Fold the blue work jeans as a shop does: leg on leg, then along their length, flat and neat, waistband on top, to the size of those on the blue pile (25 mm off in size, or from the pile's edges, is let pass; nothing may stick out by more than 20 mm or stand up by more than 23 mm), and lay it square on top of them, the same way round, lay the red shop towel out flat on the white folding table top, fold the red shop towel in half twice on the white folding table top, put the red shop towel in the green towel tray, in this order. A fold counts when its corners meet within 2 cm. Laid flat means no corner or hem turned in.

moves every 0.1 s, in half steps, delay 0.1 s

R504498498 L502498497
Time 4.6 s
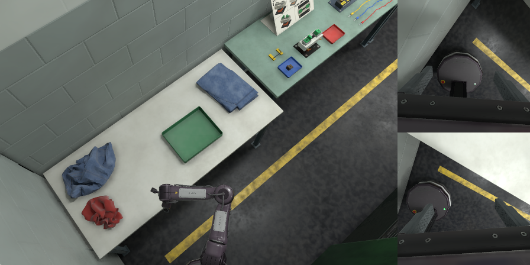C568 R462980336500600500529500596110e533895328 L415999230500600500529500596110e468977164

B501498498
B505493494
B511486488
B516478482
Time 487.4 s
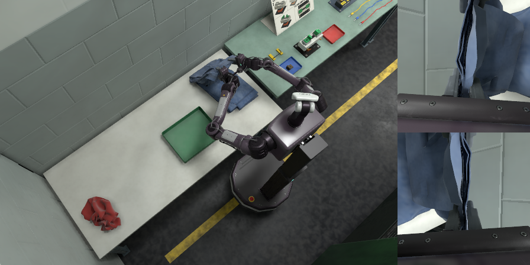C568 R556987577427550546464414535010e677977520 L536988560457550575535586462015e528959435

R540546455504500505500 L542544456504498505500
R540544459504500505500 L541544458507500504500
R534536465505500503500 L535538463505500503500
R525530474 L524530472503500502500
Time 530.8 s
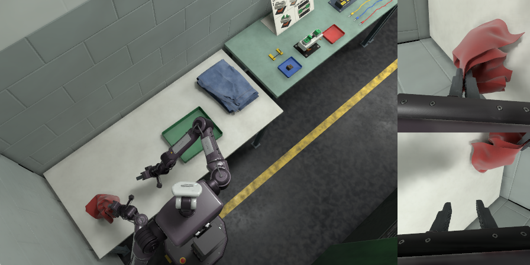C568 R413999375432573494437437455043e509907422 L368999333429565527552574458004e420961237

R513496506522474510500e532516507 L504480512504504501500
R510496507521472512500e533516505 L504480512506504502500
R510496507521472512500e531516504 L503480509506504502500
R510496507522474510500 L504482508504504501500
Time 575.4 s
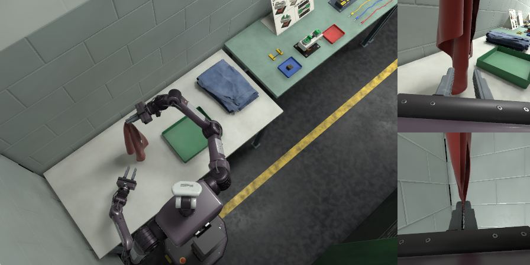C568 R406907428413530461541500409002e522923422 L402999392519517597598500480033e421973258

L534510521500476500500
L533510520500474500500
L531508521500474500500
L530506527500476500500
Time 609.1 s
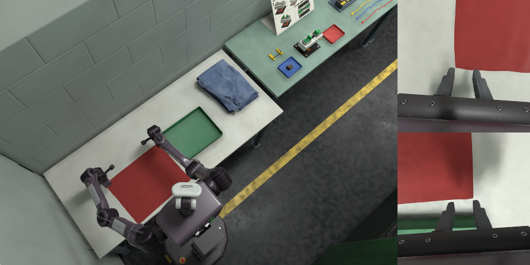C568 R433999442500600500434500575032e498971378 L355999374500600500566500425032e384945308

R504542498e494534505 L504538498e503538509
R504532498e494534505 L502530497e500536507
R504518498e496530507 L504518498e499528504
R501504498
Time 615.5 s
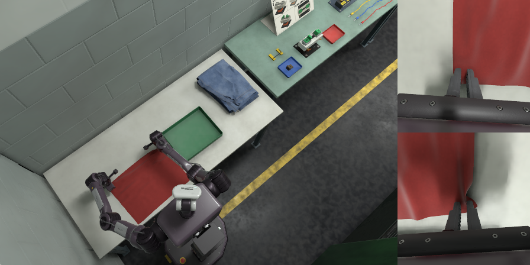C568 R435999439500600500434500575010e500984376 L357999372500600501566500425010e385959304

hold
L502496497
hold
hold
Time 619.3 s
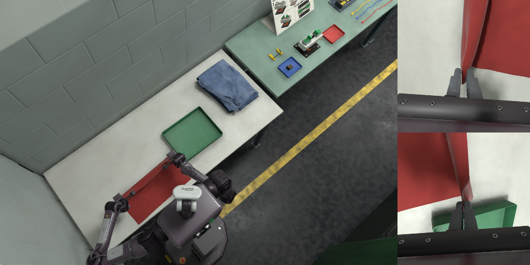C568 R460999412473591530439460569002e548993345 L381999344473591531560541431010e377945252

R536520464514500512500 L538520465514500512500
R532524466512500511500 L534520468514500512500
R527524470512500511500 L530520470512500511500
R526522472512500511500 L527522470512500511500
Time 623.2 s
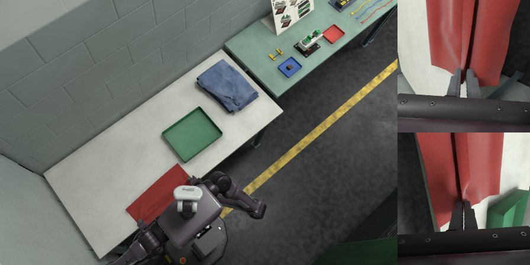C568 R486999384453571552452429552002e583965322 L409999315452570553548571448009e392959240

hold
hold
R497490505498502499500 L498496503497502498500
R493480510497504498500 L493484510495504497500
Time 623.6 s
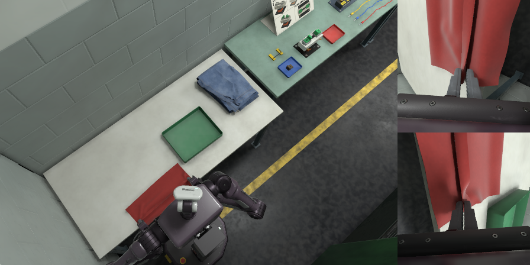C568 R486999385453571552452430552002e583965322 L409999315453570553548571448010e392959240

R491474513497504498500 L491476513497504498500
R493472514497504498500 L492472512497504498500
R493470514495502497500 L489470512497504498500
R490468515 L488470514497502498500
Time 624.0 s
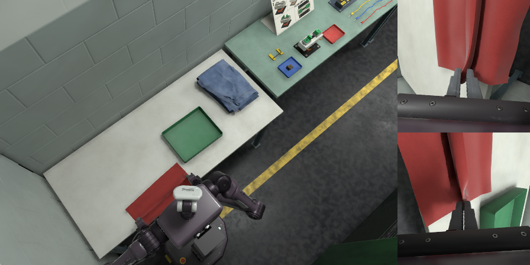C568 R484999387456573551452432556002e582966321 L407999318456573552547568444010e389954239

R486468517498500496500 L489468517497500498500
R484466520498502496500 L489466517497500498500
R484466520497500498500 L486468517497500498500
R485468522497500498500 L485470519496500495500
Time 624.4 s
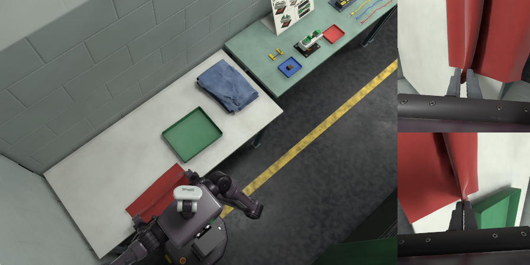C568 R480999392458576549450435558002e579970323 L404999322458575550548566442010e386947238

R484468523497500498500 L487472520496500495500
R485468522495500497500 L484472520495500497500
R485468522495500497500e470528509 L483472522495500497500
R483470522495500497500 L484472523496500495500
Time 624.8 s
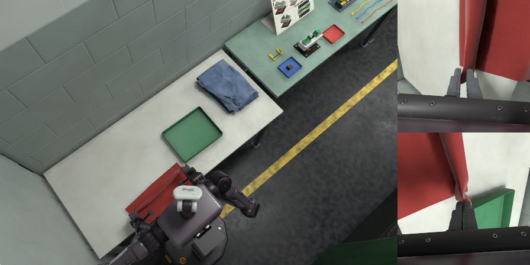C568 R477999396460578547449438559002e576974325 L400999326460578548550562440010e384941237

R480472523495500497500 L483472525496500495500
R478474521496500495500 L483472525495500497500
R480476523496500495500 L482474526495500497500
R479476524495500497500 L479476524496502495500
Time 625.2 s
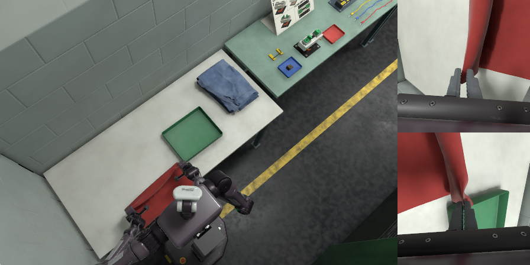C568 R472999401462581545447442562002e569981330 L396999332462581545552559439010e382934236

R478480526495500497500 L477478523493500496500
R478482526495500497500 L478480526493500496500
R478484529495500497500 L475482526495500497500
R478486529495500497500 L476484525495500497500
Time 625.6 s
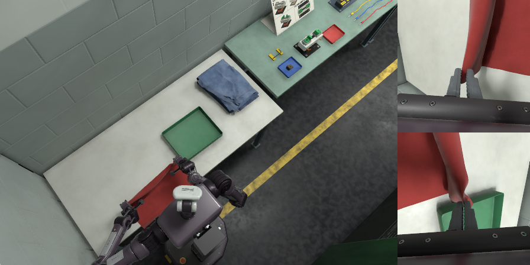C568 R466999407465584541445446564002e561988341 L390999338465583543554555436010e380934239

R478488526497500498500 L476488528495500497500
R479494524 L477494530495500497500e487518537
R480498525498500499500 L475498529
R480498525497500498500 L475496529498500499500
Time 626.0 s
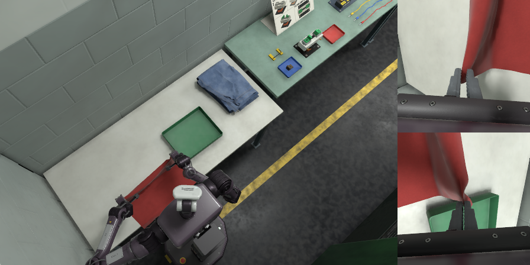C568 R460999414466586539444448565002e551991347 L383999345467586540555552435010e377938248

R482498524 L475496529498500499500
R482498524498500499500 L476496532497500498500
R479500524497500498500 L476498532497500498500
R476500528 L475500534497500498500
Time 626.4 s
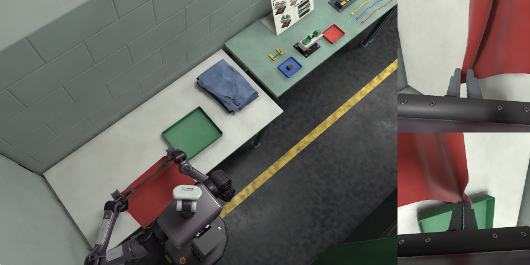C568 R455999420468587537443451566002e542993352 L377999352469587538556549434010e375942254

R477500530497500498500 L472502534497500498500
R479500527497500498500 L474502531497500498500
R487500515 L485500519
hold
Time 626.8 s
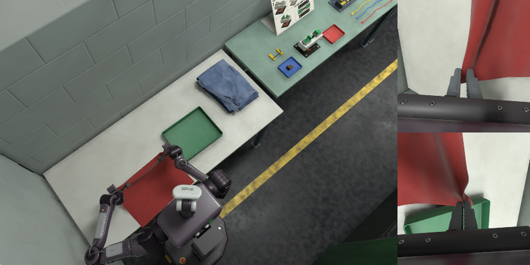C568 R450999425469588535443453567002e535994355 L371999359470588536557547433010e375944260

R504498498
L504496498
hold
hold
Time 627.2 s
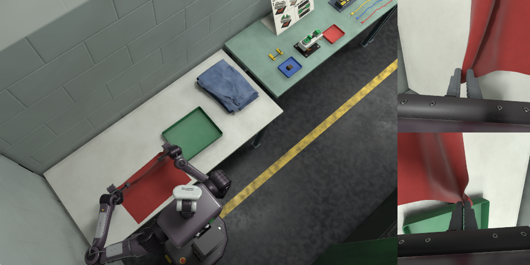C568 R450999425469588536443453567002e535994355 L371999359470588536557547433010e374944260

R503500502 L501500503
L501500503
hold
hold
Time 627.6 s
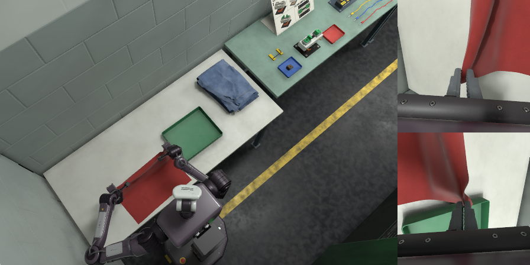C568 R450999426469588536443453567002e535994355 L371999359470588536557547433010e374944261

L503498499
hold
R504498498 L504496498
R511492491 L515488486
R518484481e520500516 L524480472
R527480470502500501500 L532480464501500503500e499482477
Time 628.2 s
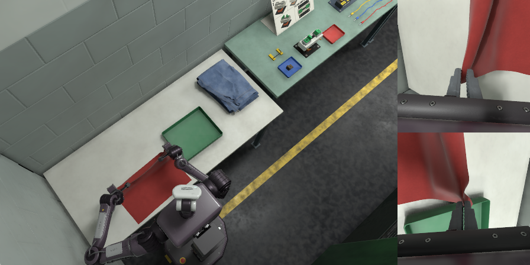C568 R451999424469588536443453567002e536994355 L372999357470588536557547433010e374944260

R532482464503500502500 L539484461502500504500
R537486460503500502500 L539486461503500502500
R540492459503500502500 L536492457503500502500
R540500455505500503500 L536500454505500503500
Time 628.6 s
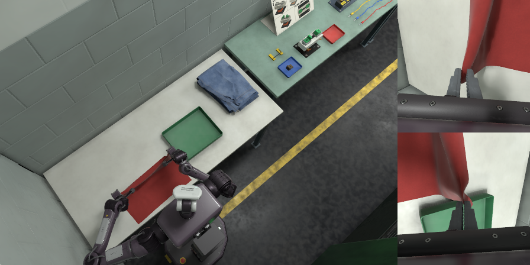C568 R460999415468587538444450566002e551992355 L381999347468587538556550434010e376938251

R541506450505500506500 L539506454507500504500
R543512452505500506500 L541514453505500506500
R540518455507500504500 L542520456507500507500
R533526462507500504500 L534528465508500506500
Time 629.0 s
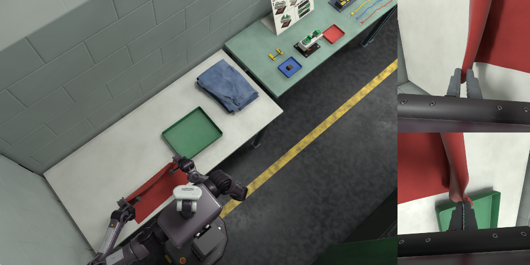C568 R467999405465584541446446564002e563987349 L389999338465584542554555436010e378934243

R527532470505500506500e541470446 L525532471507500504500
R524536475505500506500 L521536473507502504500
R523538477507500504500 L520538475507502504500
R521540476507500504500e536466486 L518538476505500506500
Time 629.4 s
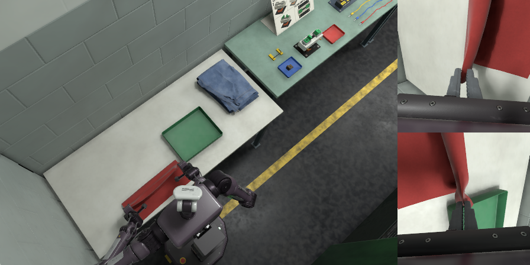C568 R473999399461580545448441561002e574980339 L394999332462581546552559438010e382931236

R522544474505500506500 L520538475507498507500
R525548474505500506500 L521540473507498507500
R524546475507500504500 L520540475507500507500
R520540477507500504500 L519534479507500507500
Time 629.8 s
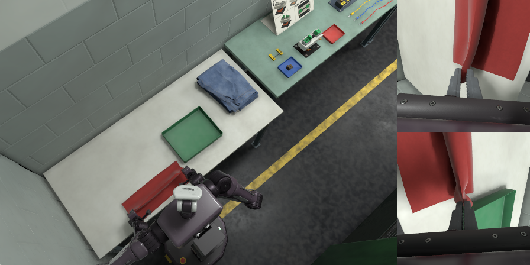C568 R478999393458577549450436558002e581972336 L399999326459577549550564441010e384940237

R512522486 L512520489
hold
R502500501
hold
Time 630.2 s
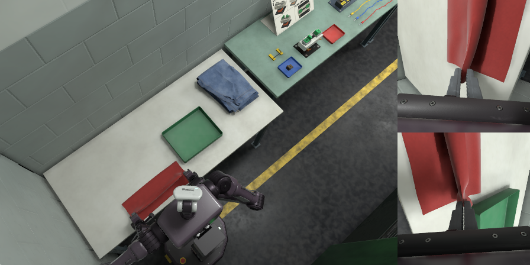C568 R480999391457575551451434557002e583970334 L401999324457574551548567443010e385946238

hold
hold
hold
R506506495502500501500 L507506493502500501500
R511514491 L512516486
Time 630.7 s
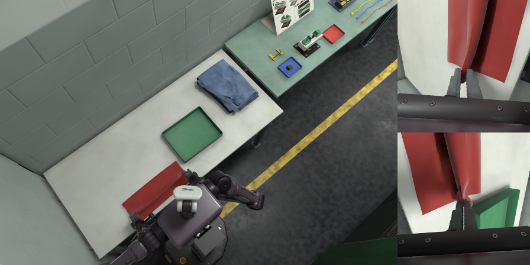C568 R480999391457575551451433557002e583970334 L401999324457574551548567443010e385946238

R515518486502500504500 L515518486502500501500
R516520484 L516518487503500502500
R518526481503500502500 L517524482502500504500
R517530478503500502500 L517528478502500504500
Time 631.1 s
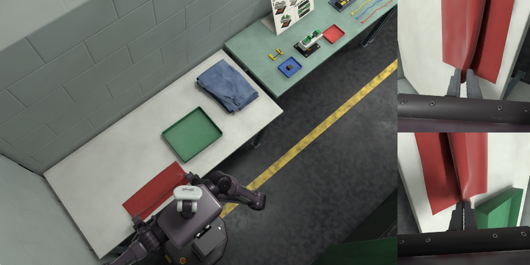C568 R483999388456573552453432556002e585968334 L404999321456573553547569445010e387950238

R516528480503500502500 L515526481503500502500
R513522485503500502500 L513522485503500502500
R510516490 L510514492e504516508
R506510495 L508508496
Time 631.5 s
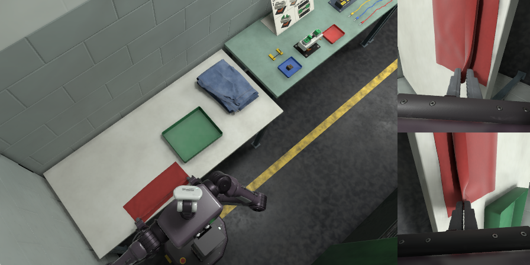C568 R486999384455571554454430554002e586966332 L407999317455571554546571446010e390956239

R504504498 L504504498
hold
hold
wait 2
R498498503500500500507 L499496502
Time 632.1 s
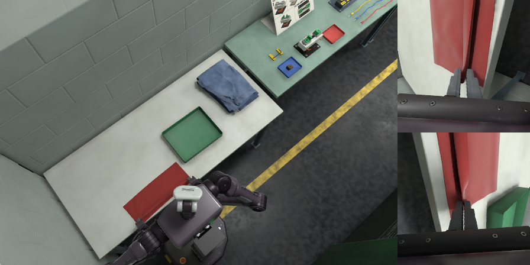C568 R486999384455571554454430554002e586966332 L407999316455571554546571446010e390956239

R497494505500500500516 L498494503500500500514
R497492505 L497494505500500500509
R497492505500500500525 L497494505500500500518
R497492505 L498494503
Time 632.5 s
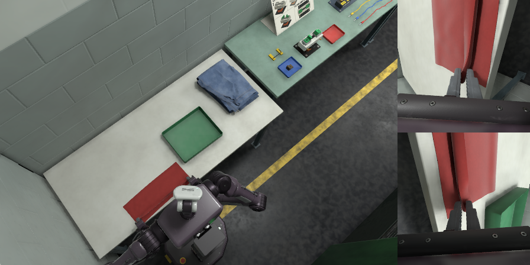C568 R485999385455571554454430554015e586967332 L406999317455571554546571446010e389955239

R497492505502500501514 L499494504500500500524
R498492503 L499494504
R499492502 L499494502499500502520
R503494495 L503494495
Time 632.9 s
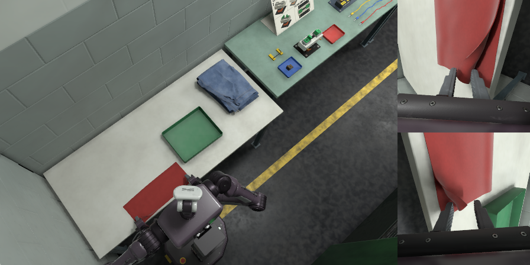C568 R484999386454571554454429554036e586967332 L406999318455571554546571446033e389955239

R510496490 L510494490
R513496487 L512494486
R513492487499500502504 L513492487
R514482483497500498500 L515482486499500497500
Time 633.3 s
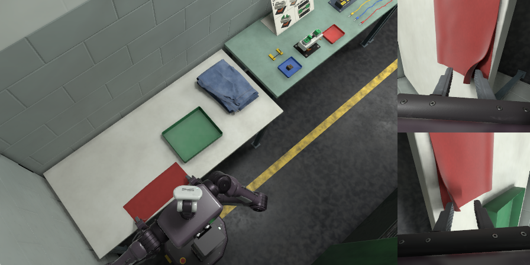C568 R486999383454571554454429554036e587965332 L407999316454571554545571446039e389955239

R515474481495500497500 L518472481496500495505
R516468480495500497500 L519468479495500497500
R518468481496500495500e517476507 L516472480495500497500
R512480486 L511484488
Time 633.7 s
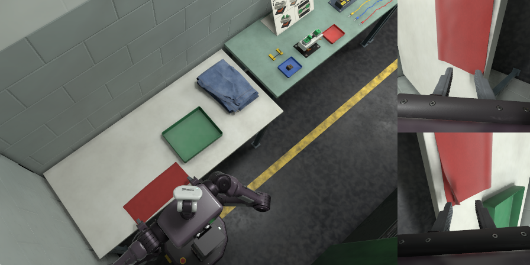C568 R489999379456574552452432556040e590960331 L411999312457574552547568444039e389951236

L504496498500498500505
L502500501500498500497
hold
hold
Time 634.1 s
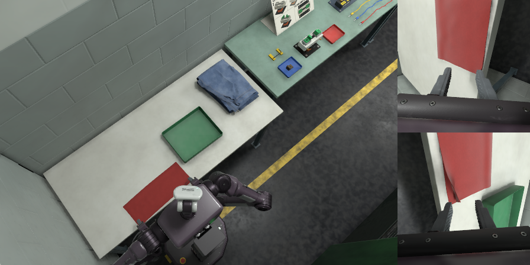C568 R490999378457574551451433556040e592958332 L412999311457574551548567443043e389950235

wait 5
L501500498
hold
hold
hold
R496504509488500492460 L497504508491502492460
R489508519478500483500 L493508514481502482500
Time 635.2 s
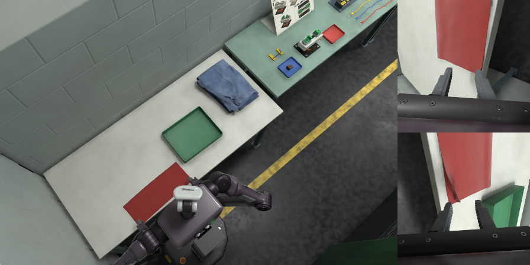C568 R490999378457574551451433556040e592958332 L412999311457574551548567443041e389950235

R485508522476500482500 L490508515477500480500
R487508520478500483500 L491506513478500483500
R488510518482500483500 L495506511480500484500
R487516515483500486500 L496508507482500483500
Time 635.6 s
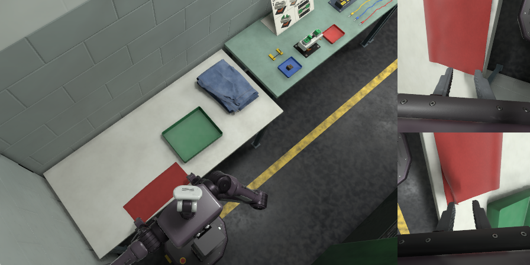C568 R487999382468587538444450566023e586967335 L410999314468586539556551434031e385940235

R487520515483500486500 L496510502484500484500
R489520517485500487500 L494510501483500486500
R488520518485500487500 L492508504483500486500
R494520513485500487500 L493510503483500486500
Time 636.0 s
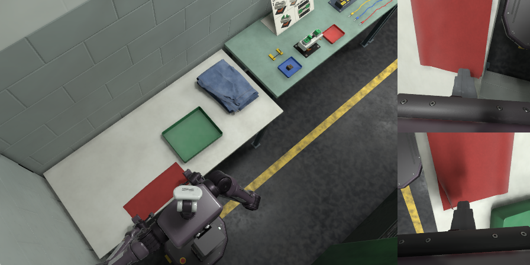C568 R484999387479595525439467572000e573979333 L408999316479594526561534428000e382937238

R501518506488500489500 L500516500486500488500
R506518499490500490500 L503520499488500489500
R505518496488500492500 L504518501488500492500
R508516496490500493500 L504514501490500493500
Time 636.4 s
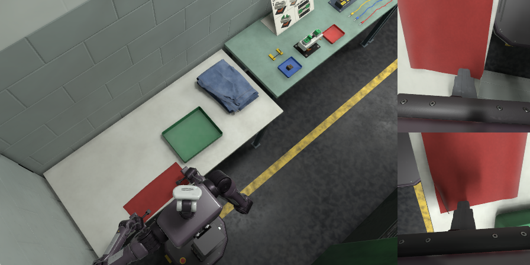C568 R483999388488598516436480575000e565983330 L407999316487598516563521425000e381943244

R510506492492500494500 L505512496491500492500
R512502489493500496500 L505510496493500493500
R512502486495500494500 L504508493493500496500
R513502485493500493500 L507508490492500494500
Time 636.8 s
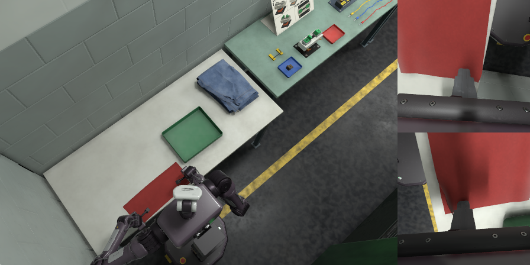C568 R485999386491599510436487576000e563984328 L407999315492599511564513424000e380945246

R516504484491500492500 L509510487490500493500
R513506487492500494500 L508510488493500493500
R507504493495500497500 L506508495496500495500
R503504495 L505506496
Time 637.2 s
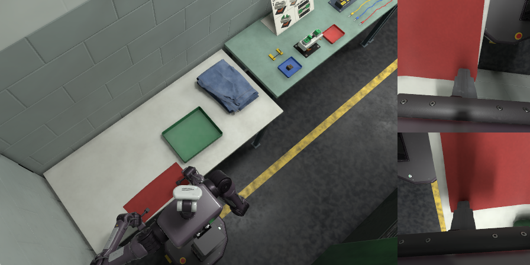C568 R487999383497600504435495576000e562984328 L409999313497600505565506424000e380947248

R502504497498500499500 L505506496497500501500
hold
L504506498498500499500
hold
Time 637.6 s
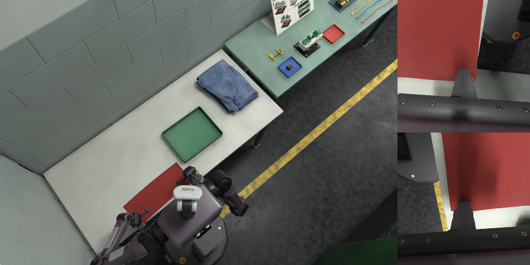C568 R488999383498600503435496576000e561984328 L409999313497600503565504424000e380948249

hold
hold
R503498499 L504500498
R503492499 L503494499
R501488498 L501488498
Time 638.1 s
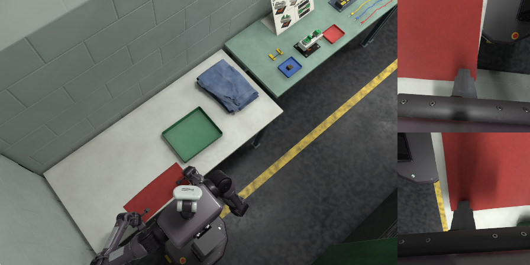C568 R488999383498600503435497576000e561984328 L409999313498600503565503424000e380948249

R501484498500500500520 L500482500502500501520
R501472498502500501500 L501470503503500502500
R498460499505500503500 L498460506505500503500
R497456501505500506500 L498456506504500505500
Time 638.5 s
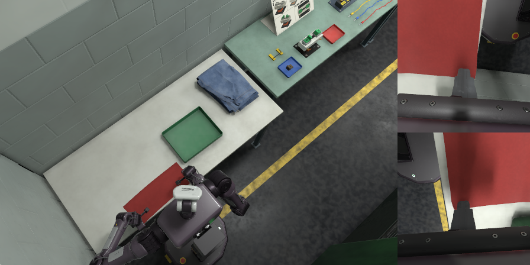C568 R487999383497600504435495576000e563984329 L409999313497600504565505424000e380946248

R497462501504500505500 L501460506504500505500
R499478502 L502478504
R499492502 L502494501
hold
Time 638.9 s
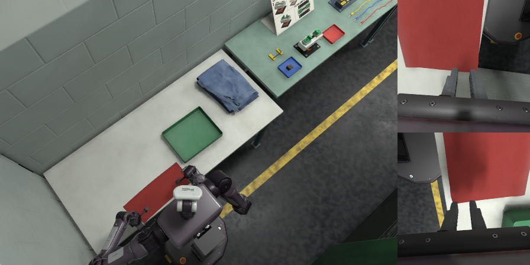C568 R487999383495600506435492576020e566983330 L408999314494600507564509424020e379943247

hold
hold
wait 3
R504498498
hold
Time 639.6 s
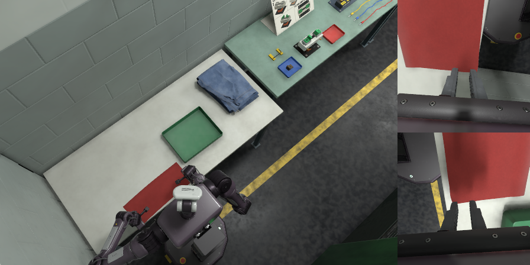C568 R486999383495600506435492576020e565983330 L408999314495600507564509424020e379944247

L501498498
hold
hold
R499512497498500499480
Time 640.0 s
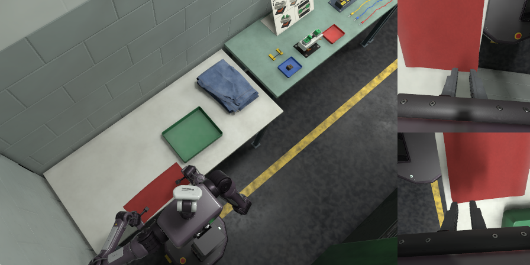C568 R487999383495600506435492576020e566983330 L408999314495600507564509424020e379943247

R497524493495500497500
R496526492495500497500
R496526492496500495500
R497526493495500494500
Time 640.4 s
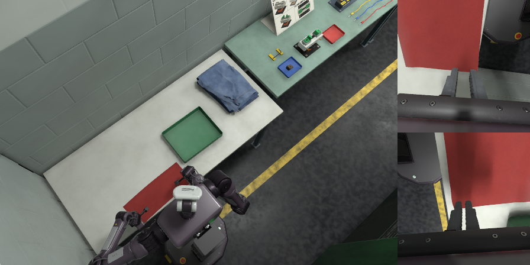C568 R486999381498600503435496576000e564984330 L408999314495600507564509424020e379943247

R499524494493500496500
R505520496
R511514498
R516508498
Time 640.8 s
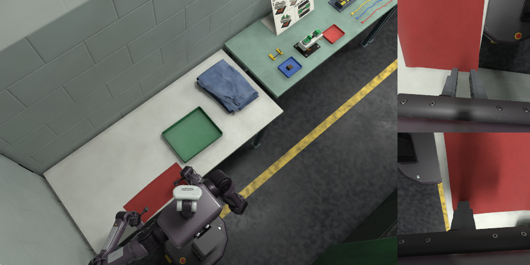C568 R486999380501600500435501576000e561985331 L408999314495600507564509424020e379943247

R516504498
R516502498
R516502498
R516502498
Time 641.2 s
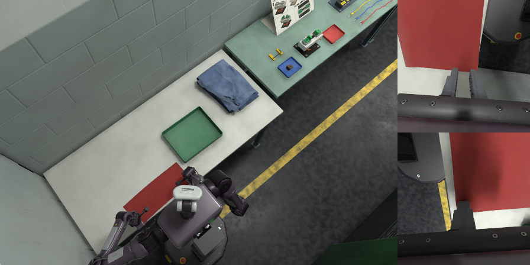C568 R489999380500600500435500576000e562984328 L408999314495600507564509424020e379943247

R516502498
R510502500
R506504499
R504506501
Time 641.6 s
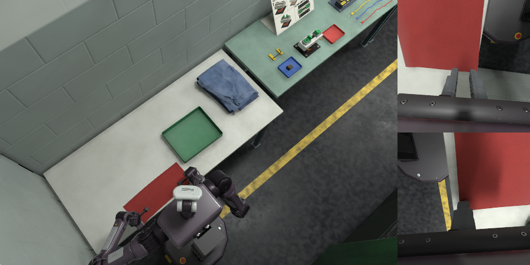C568 R491999380500600500435500576000e563983326 L408999314495600507564509424020e379943247

R504506501
R503504499
hold
hold
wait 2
